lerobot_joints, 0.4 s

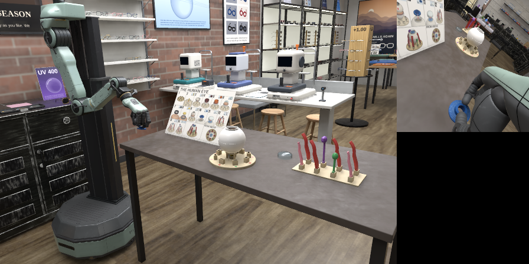R joints -85 12 110 -5 -85 6, 127 552 903, 1 0 -100, 22 98 0, 8, tips 23 36 129, 24 73 131, 8 54 76, -14 51 68. Torso joints 665. Base. Camera 1341 1447 1314, -87 -40 -29, -41 91 -4
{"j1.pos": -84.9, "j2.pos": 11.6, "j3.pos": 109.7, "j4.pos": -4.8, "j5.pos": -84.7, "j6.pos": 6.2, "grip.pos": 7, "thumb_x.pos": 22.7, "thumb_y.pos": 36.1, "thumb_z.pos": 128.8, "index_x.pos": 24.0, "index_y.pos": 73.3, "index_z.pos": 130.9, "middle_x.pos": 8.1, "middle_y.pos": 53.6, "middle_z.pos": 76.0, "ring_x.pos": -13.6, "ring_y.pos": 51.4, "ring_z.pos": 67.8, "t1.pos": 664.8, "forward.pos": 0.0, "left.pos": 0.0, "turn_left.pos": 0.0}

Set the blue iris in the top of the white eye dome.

{"j1.pos": -84.9, "j2.pos": 11.6, "j3.pos": 109.7, "j4.pos": -4.8, "j5.pos": -84.7, "j6.pos": 6.2, "grip.pos": 0, "thumb_x.pos": 22.8, "thumb_y.pos": 40.9, "thumb_z.pos": 126.7, "index_x.pos": 24.7, "index_y.pos": 69.0, "index_z.pos": 128.9, "middle_x.pos": 8.1, "middle_y.pos": 53.6, "middle_z.pos": 75.9, "ring_x.pos": -13.6, "ring_y.pos": 51.5, "ring_z.pos": 67.7, "t1.pos": 664.8, "forward.pos": 111.3, "left.pos": 5.0, "turn_left.pos": 5.2}
